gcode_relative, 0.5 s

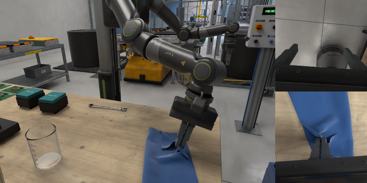R 490 -641 30, -23 -18 -96, -96 -9 25, 2. L 641 234 77, 0 0 -100, 0 -100 0, 110. Camera 539 -1069 361, -35 86 -38, 93 37 -2

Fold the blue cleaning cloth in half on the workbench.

T1 G91 G1 X-10.3 Y-2.2 Z-5.0 A7.7 B-3.4 C1.8 S0.1
T2 G91 G1 X-0.2 Y-0.4 Z0.2
